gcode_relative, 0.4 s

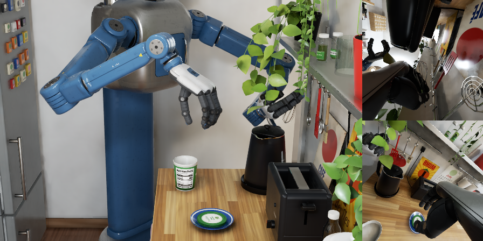R 745 -414 306, 0 1 -100, 91 42 1, 46, tips 21 33 177, 30 100 178, 6 100 177, -17 101 173, -40 104 155. L 818 58 320, 71 27 65, -36 93 0, 0, tips 24 -55 176, 33 -73 177, 9 -79 178, -15 -61 79, -31 -59 73. Camera 1887 -1636 850, -67 67 -31, 70 71 1

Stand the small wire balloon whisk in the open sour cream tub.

T1 G91 G1 X-2.6 Y1.9 Z0.3 A0.1 B0.6 C0.5 S42.6
T1 M100 (thumb) -0.1 3.3 0.0
T1 M100 (index) 0.0 -2.7 0.9
T1 M100 (middle) 0.0 -2.1 1.0
T1 M100 (ring) 0.0 -3.5 -0.1
T1 M100 (little) -0.1 -3.7 0.0
T2 G91 G1 X-7.3 Y1.3 Z-5.3 A1.1 B0.1 C-1.5 S0.0
